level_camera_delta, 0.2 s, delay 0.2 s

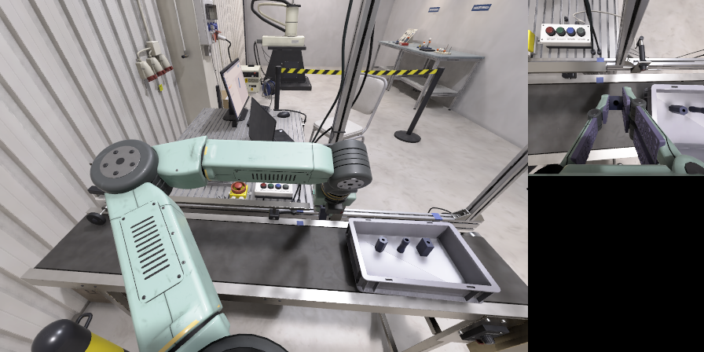R 172 422 383, 11 90 43, 99 -7 -11, 19. Base. Camera 582, 0 63 78, 100 0 0

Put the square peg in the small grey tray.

R598505458500501498490 B500500500
